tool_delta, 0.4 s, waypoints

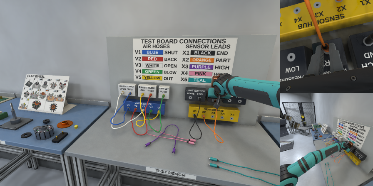R 452 374 942, 19 65 74, -97 0 25, 12. Base. Camera 563, 0 33 95, 100 1 0

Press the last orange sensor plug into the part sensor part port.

R495500505500500500488 B500500500
